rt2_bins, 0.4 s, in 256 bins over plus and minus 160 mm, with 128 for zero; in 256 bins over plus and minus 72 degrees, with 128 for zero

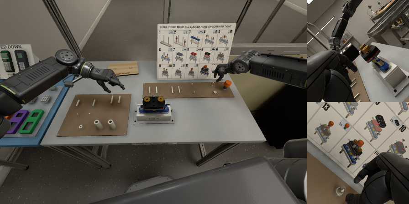R 547 -478 61, 0 1 -100, 98 -20 -1, 12, tips 13 22 105, 13 57 106, 6 37 62, -9 34 56, -18 33 50. L 518 60 133, -15 -40 -90, 32 84 -43, 46, tips 12 1 103, 13 -79 103, 5 -36 62, -8 -33 55, -18 -32 50. Base. Head -13 53. Camera 126 -18 534, 58 -13 -80, -23 -97 0

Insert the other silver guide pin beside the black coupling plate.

0 128 128 124 128 128 127 219 128 128 128 128 128 128 128 128 128 128 128 128 128 128 128 128 128 128 128 128 128 111 128 128 128 128 128 128 128 128 128 128 128 128 128 128 128 128 128 128 128 128
